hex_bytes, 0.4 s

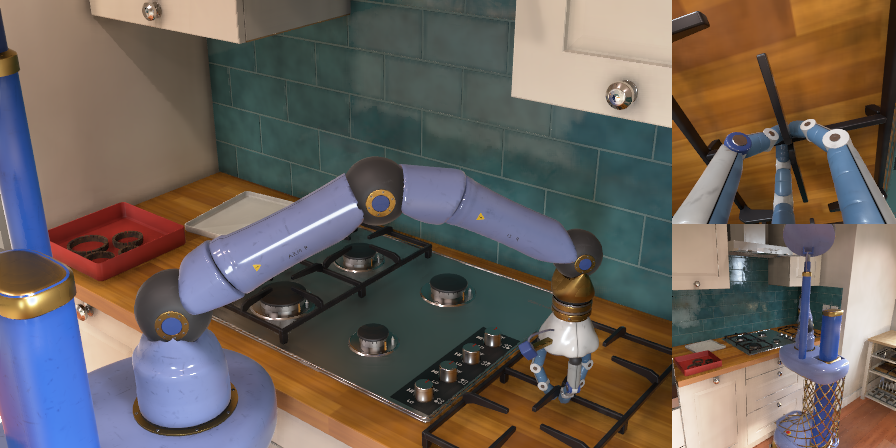R 339 855 1173, 0 100 0, -7 0 100, 8, tips 0 -6 146, 13 6 147, -13 7 146. Base. Camera 882, -1 42 91, 100 3 0

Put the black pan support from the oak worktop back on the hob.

8037F579863B7E3819E0F8008167F27EA7FD7EB8217F47E4800800800
